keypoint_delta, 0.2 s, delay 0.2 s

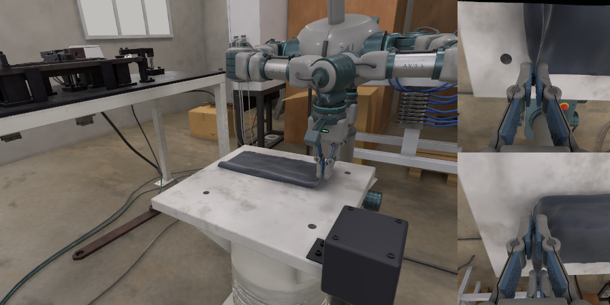R 201 282 570, 2 100 9, -84 -3 55, 3. L 258 281 663, -8 100 -5, -83 -4 56, 3. Base. Camera 987, -2 36 93, 100 7 0

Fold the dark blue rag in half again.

R453465535497500501504500496 L454466532505500499497500504 B500500500
